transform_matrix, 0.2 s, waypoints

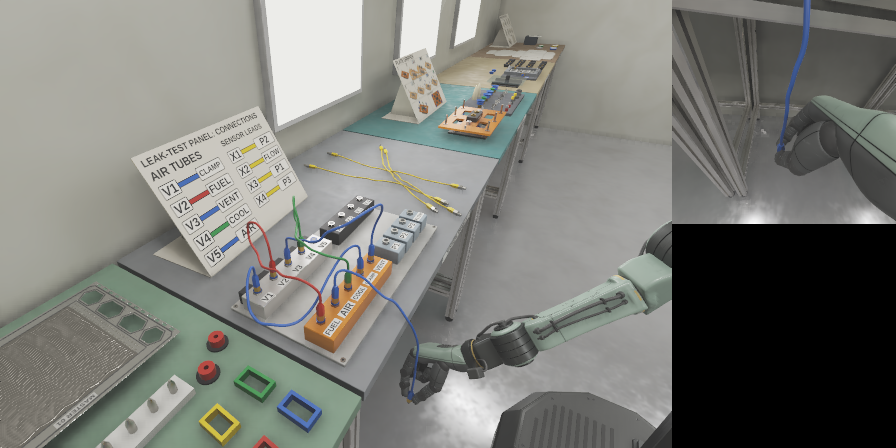R 501 296 614, 16 45 -88, 95 -31 1, 0, tips 18 46 148, 25 71 150, 8 53 77, -13 50 69. Base. Camera 373 808 1410, 45 -70 -55, -85 -53 -2
matrix: 0.271 0.950 0.157 0.501 0.837 -0.313 0.449 0.296 0.476 0.009 -0.880 0.614; gripper: 0.000; thumb: 0.018 0.046 0.148; index: 0.025 0.071 0.150; middle: 0.008 0.053 0.077; ring: -0.013 0.050 0.069
base: 0.000 0.000 0.000

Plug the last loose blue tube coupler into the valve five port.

matrix: 0.284 0.944 0.167 0.499 0.834 -0.329 0.443 0.296 0.473 0.013 -0.881 0.623; thumb: 0.025 0.071 0.138; index: 0.026 0.046 0.139; middle: 0.008 0.054 0.076; ring: -0.013 0.051 0.068
